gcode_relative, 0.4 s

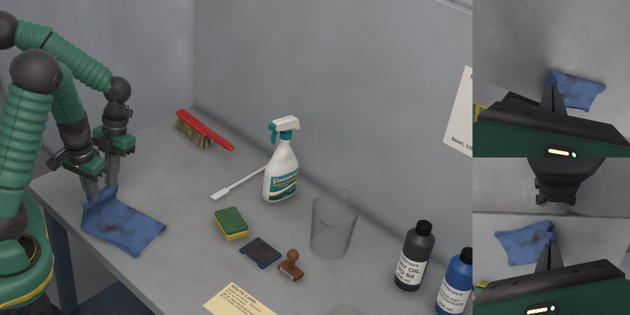R 371 -43 971, 13 0 -99, -25 97 -3, 4. L 446 -20 972, -21 -8 -97, 25 -97 3, 2. Base. Camera -319 -1213 2130, 58 55 -61, 72 -70 5

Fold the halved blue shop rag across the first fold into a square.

T1 G91 G1 X1.6 Y-7.8 Z2.4 A0.0 B0.0 C0.0 S0.0
T2 G91 G1 X2.4 Y-8.0 Z2.6 A0.0 B0.0 C0.0 S0.2
